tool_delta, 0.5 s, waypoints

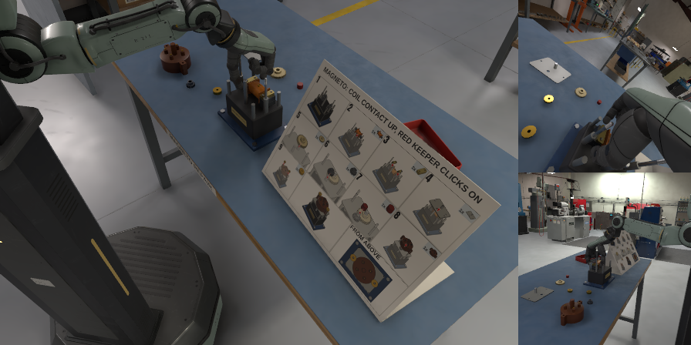R -29 621 823, 0 100 0, 84 0 55, 33, tips 20 20 149, 20 91 150, 8 53 82, -14 50 73. Base. Camera 738, -1 77 64, 100 2 0

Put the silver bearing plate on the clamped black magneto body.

R500500482500500500498t500501500i499499500m500499506r500499506 B500500500
